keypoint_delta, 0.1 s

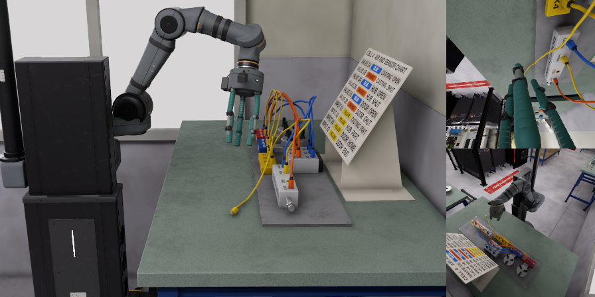R 42 439 1516, -13 91 -40, 81 32 48, 52. Base. Camera 1444, 0 29 96, 100 1 0

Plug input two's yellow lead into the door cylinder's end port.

R508506479491479477479497481
